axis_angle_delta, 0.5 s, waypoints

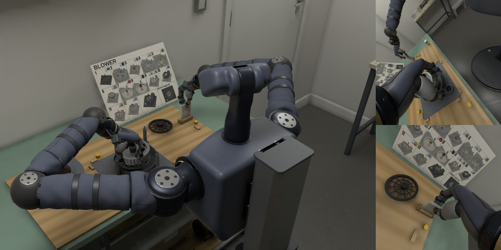R 661 -310 105, 0 0 -100, 100 8 0, 4, tips 15 39 124, 23 58 125, 6 58 125, -10 40 58, -21 40 53. L 394 142 184, 0 1 -100, 4 100 1, 40, tips 15 -19 124, 24 -74 125, 6 -75 125, -10 -41 66, -22 -39 60. Base. Camera -538 649 1050, 64 -52 -57, -62 -79 2

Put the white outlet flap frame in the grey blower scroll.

right position: -0.6 6.2 5.5; rotation: 0.99 0.11 -0.03 1.0; gripper: 0.0; thumb: 0.1 0.9 -0.3; index: -0.1 -0.4 -0.1; middle: 0.0 -0.4 -0.1; ring: -0.1 0.2 -0.2; little: 0.0 0.1 -0.1
left position: 0.0 0.0 0.0; thumb: 0.0 0.0 0.0; index: 0.0 0.0 0.0; middle: 0.0 0.0 0.0; ring: 0.0 0.0 -0.1; little: 0.0 0.0 0.0
base: 0.0 0.0 0.0
